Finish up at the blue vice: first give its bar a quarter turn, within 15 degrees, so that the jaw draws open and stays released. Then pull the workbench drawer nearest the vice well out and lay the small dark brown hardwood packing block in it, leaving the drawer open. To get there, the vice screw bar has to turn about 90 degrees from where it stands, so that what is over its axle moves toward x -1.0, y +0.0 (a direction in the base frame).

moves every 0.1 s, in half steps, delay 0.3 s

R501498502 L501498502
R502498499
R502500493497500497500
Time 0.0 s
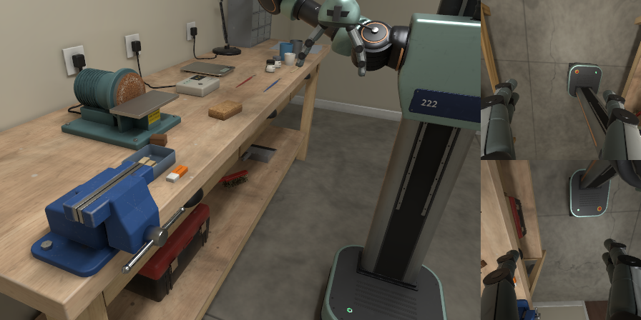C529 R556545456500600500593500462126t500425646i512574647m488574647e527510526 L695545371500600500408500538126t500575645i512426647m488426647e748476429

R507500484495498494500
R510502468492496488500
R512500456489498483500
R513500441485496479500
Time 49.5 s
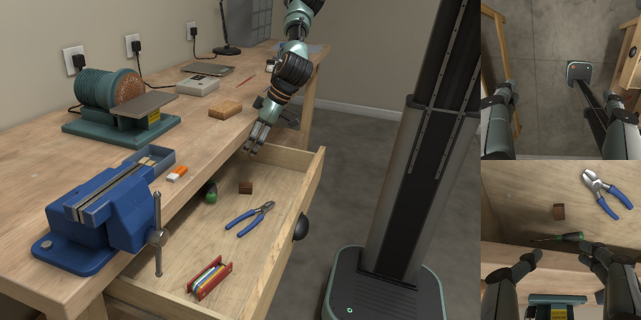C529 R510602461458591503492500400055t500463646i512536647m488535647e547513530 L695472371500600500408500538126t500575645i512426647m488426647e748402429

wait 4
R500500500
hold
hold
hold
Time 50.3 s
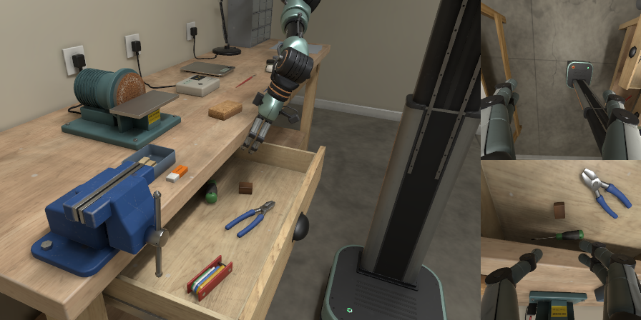C529 R510600461458591504491500400055t500463646i512536647m488535647e546512530 L695472371500600500408500538126t500575645i512426647m488426647e748402429

hold
hold
hold
hold
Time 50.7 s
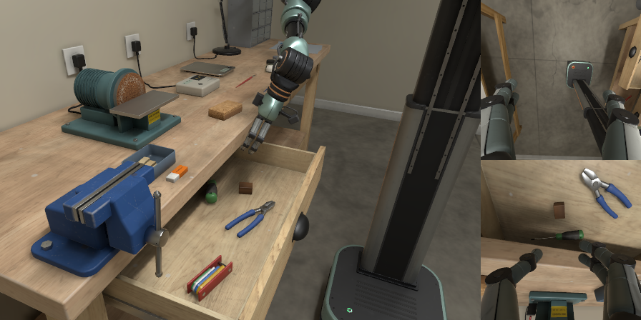C529 R510600461458591504491500400055t500463646i512536647m488535647e546512530 L695472371500600500408500538126t500575645i512426647m488426647e748402429

hold
hold
hold
hold
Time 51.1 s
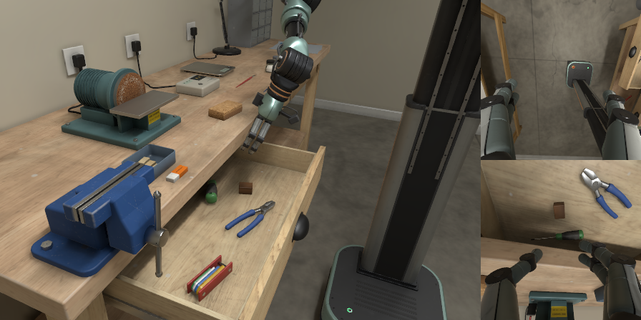C529 R510600461458591504491500400055t500463646i512536647m488535647e546512530 L695472371500600500408500538126t500575645i512426647m488426647e748402429

done
